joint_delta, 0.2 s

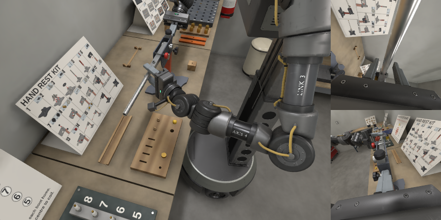R joints 41 50 -79 127 -17 -13 -129, 383 -55 264, 22 88 -42, 97 -24 0, 0. L joints -13 36 -16 116 -15 8 119, 446 182 264, 70 -71 1, 1 2 100, 40. Torso joints 939. Base. Camera 329 781 771, 5 -64 -77, -100 -9 1

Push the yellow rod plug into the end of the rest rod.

R500500500501500499499501 L474516514509506518504500 B500500500
